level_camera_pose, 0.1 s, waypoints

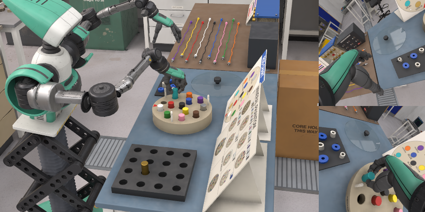R 18 957 1709, -1 100 0, 92 1 40, 17, tips 15 30 124, 24 63 125, 5 61 125, -10 43 55, -22 42 51. L -11 858 2028, 0 100 0, -100 0 7, 96, tips 15 12 123, 21 -106 124, 4 -106 125, -13 -107 122, -28 -104 102. Base. Camera 1039, -3 52 86, 100 5 0
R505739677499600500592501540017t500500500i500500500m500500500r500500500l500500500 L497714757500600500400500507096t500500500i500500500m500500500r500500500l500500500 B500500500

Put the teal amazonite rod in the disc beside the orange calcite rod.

R505744677499600500592501540019t500499500i500502500m500501500l501499501 L497715757500600500400500508096 B500499500
